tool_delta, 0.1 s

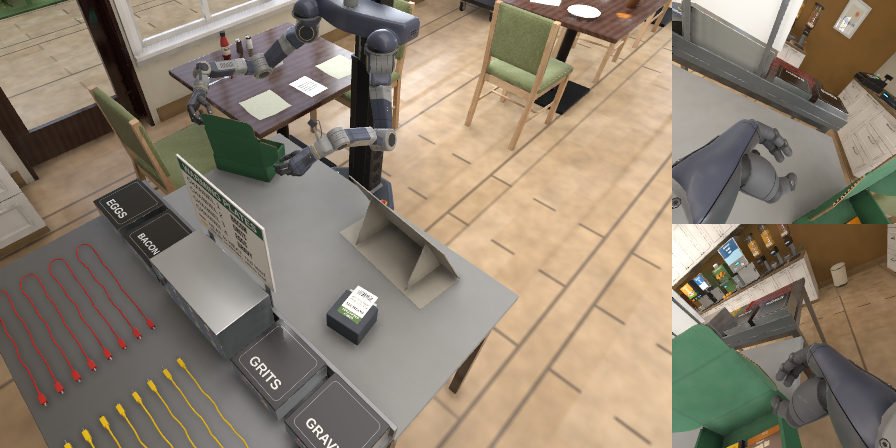R -531 1068 1531, 61 45 -65, -76 10 -64, 20, tips 15 31 123, 24 66 125, 6 65 124, -10 40 65, -21 39 59. L -206 1065 1250, -79 47 40, 40 -11 91, 22, tips 15 -30 124, 24 -67 125, 6 -67 125, -10 -40 65, -22 -39 59. Base. Camera 2035, 0 75 67, 100 0 0

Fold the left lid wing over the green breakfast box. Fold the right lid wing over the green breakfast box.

R507509501488496506507t499494501i500501501m500503501r500500501l500500501 L501519496521499488505t500504500i500499500m500499500r500500501l500500500 B500500500
